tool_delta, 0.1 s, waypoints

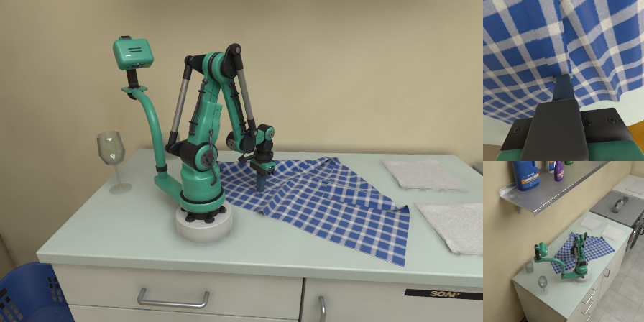R 51 467 763, -7 100 -3, 58 1 -82, 0. Camera 484, -1 44 90, 100 2 0

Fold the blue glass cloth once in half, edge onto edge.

R504497491500500500529
